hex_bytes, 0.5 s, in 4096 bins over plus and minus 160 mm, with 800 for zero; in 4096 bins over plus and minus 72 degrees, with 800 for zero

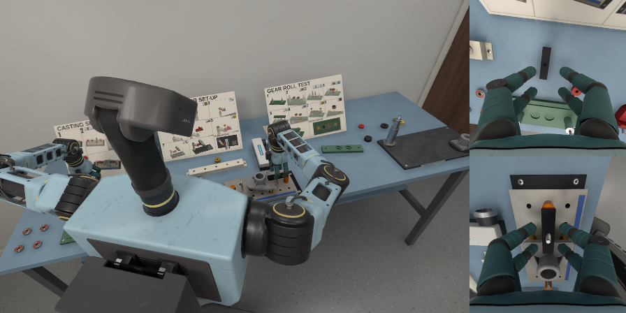R 117 796 762, 1 100 1, 20 0 -98, 32, tips 19 -24 131, 19 24 131, -19 24 131, -19 -24 131. L -702 775 757, -10 98 14, 95 5 30, 34, tips 19 25 131, 19 -25 131, -19 -25 131, -19 25 131. Base. Camera 1740, -6 67 74, 100 9 0

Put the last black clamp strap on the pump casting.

9899665AE926930634B5280080080080080080080080080080080080081B7C4A1A7BD75F86EB2E800800800800800800800800800800800800800800800
